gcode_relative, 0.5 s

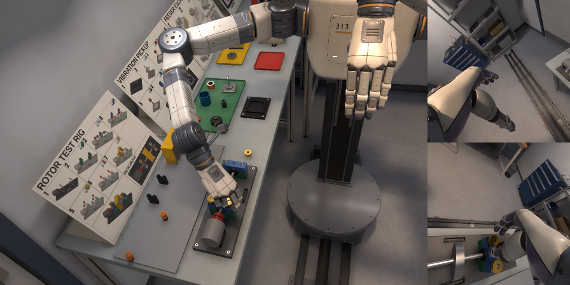R 564 -296 108, 0 0 -100, 53 85 0, 33, tips 15 23 125, 23 71 125, 6 71 125, -10 40 66, -22 39 59. L 508 -7 487, 0 0 -100, -100 0 0, 96, tips 15 12 123, 21 -106 124, 4 -106 125, -13 -107 122, -28 -104 102. Base. Camera 1068 -37 948, -61 -32 -73, -30 94 -16

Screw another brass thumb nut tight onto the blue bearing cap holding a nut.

T1 G91 G1 X-0.7 Y0.9 Z-1.4 A0.1 B-0.1 C56.4 S32.5
